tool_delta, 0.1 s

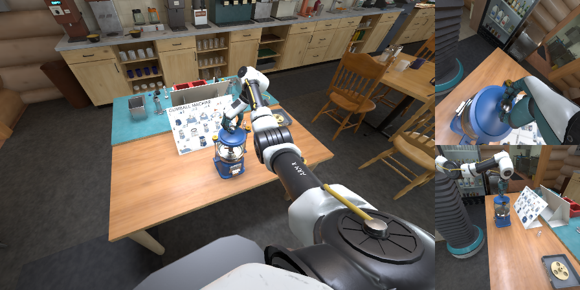R 70 524 576, 0 100 0, -93 0 -37, 27, tips 15 26 125, 24 68 126, 6 68 125, -10 40 65, -22 39 59. Base. Head -25 48. Camera 839, 0 75 67, 100 0 0

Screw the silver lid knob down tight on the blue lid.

R499499500500500528481t504533487i498484494m499486494r500500497l501500497 B500500500 E501500
